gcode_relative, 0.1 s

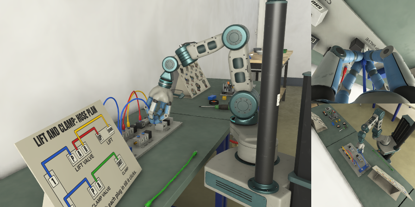R 511 111 107, 19 25 -95, -40 90 15, 9, tips 0 -14 155, 14 0 155, 0 14 156, -12 0 154. Base. Camera -464 916 521, 74 -62 -26, -65 -76 -3

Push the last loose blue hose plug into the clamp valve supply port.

G91 G1 X1.6 Y18.0 Z2.4 A3.2 B-1.0 C-3.6 S0.0
